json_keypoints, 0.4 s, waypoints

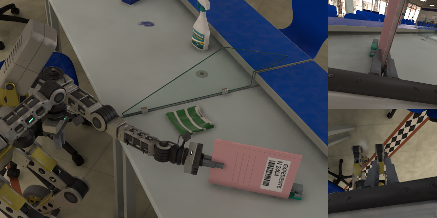R 331 -161 241, 0 1 -100, 16 -99 -1, 15. L 815 86 119, 99 16 -2, 16 -99 -6, 7. Camera 1048 -1122 1346, -27 72 -63, 92 38 4
{"right": {"points": [331.4, -161.3, 360.5, 328.1, -143.3, 240.6, 333.6, -178.0, 240.4]}, "left": {"points": [696.7, 66.6, 120.9, 817.3, 72.5, 117.8, 813.1, 98.8, 119.3]}}

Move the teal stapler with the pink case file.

{"right": {"points": [331.1, -161.3, 360.5, 327.9, -143.4, 240.7, 333.4, -178.0, 240.4]}, "left": {"points": [679.4, 95.7, 120.2, 782.1, 158.5, 118.3, 770.4, 174.6, 119.4]}}
